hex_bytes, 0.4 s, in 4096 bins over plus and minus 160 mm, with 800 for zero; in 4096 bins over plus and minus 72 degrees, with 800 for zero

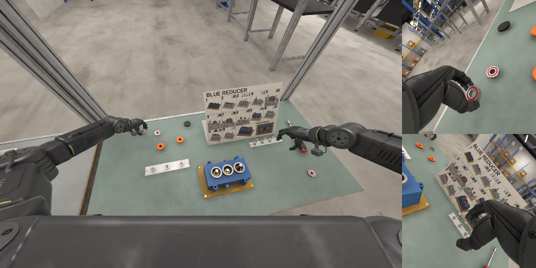R 369 508 294, -1 100 0, -51 0 86, 49, tips 12 8 104, 20 70 106, 5 70 105, -8 33 55, -18 33 50. L -341 641 453, -1 100 1, -31 0 -95, 29, tips 12 -17 105, 20 -60 105, 5 -59 105, -8 -34 50, -18 -33 45. Base. Head 0 56. Camera 1550, 0 83 56, 100 0 0

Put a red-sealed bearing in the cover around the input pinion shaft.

80080080080080080066B8008008008008008008008008008008008008008008008FE8487BC7FF80084ED228008008008008008008007F48008017F47EC7FC7F37EA800800800800800
